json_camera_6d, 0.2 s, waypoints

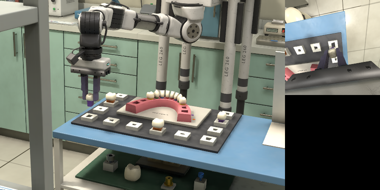R -159 3 1451, -4 95 31, -94 -13 30, 24. Camera 554, 3 -95 -32
{"arm": {"position": [-0.159, 0.003, 1.451], "rotation": [-0.330, 0.280, -0.902, -0.943, -0.135, 0.303], "gripper": 0.024}}

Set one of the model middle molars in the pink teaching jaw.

{"arm": {"position": [-0.138, -0.023, 1.444], "rotation": [-0.100, 0.310, -0.945, -0.994, -0.069, 0.083], "gripper": 0.019}}
